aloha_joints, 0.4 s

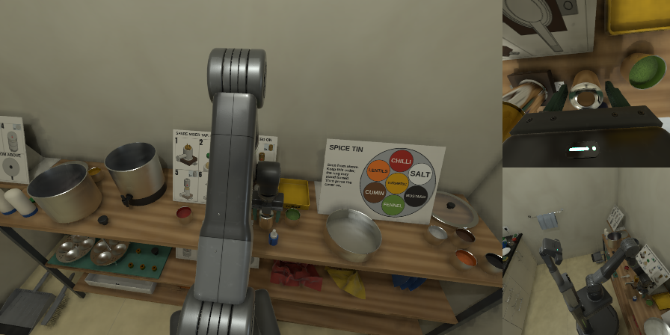R joints 21 49 102 0 29 1, 433 -209 818, 0 0 -100, -37 -93 0, 72. Torso joints 480. Base. Camera -86 -22 1531, 74 -18 -65, -24 -97 0
[0.358, 0.852, 1.784, 0.004, 0.503, 0.014, 0.65, 0.480, 0.000, 0.000, 0.000]

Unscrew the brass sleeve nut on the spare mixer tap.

[0.339, 0.741, 1.785, 0.004, 0.614, 0.341, 0.58, 0.480, 0.000, 0.000, 0.000]
